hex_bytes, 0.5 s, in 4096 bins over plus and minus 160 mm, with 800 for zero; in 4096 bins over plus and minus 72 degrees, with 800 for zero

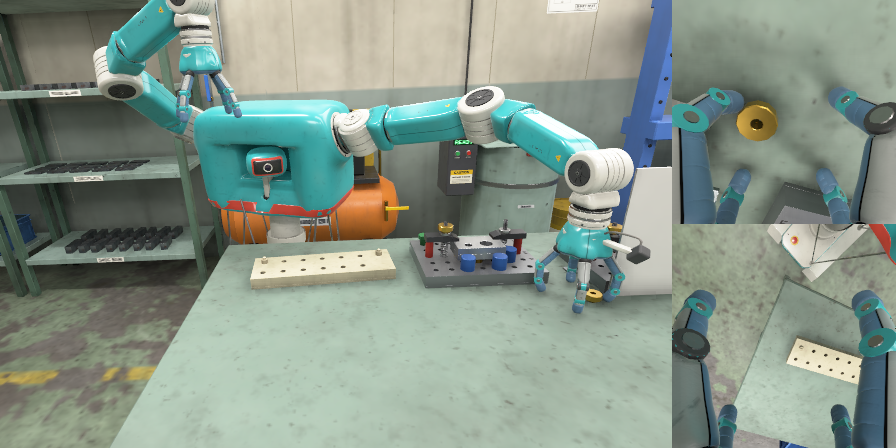R -271 75 863, 0 100 0, 93 0 -36, 126, tips 0 -73 123, 72 0 123, 0 72 123, -72 0 123. L 403 380 612, 0 100 0, -40 0 -92, 91, tips 0 53 123, 49 0 123, 0 -52 123, -50 0 123. Base. Camera 395, -1 36 93, 100 4 0

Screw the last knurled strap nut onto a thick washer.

8008008008008008000008008008008008008008008008008008008008008008008008008006468007BE8007B38008018008547FF858800800800800800
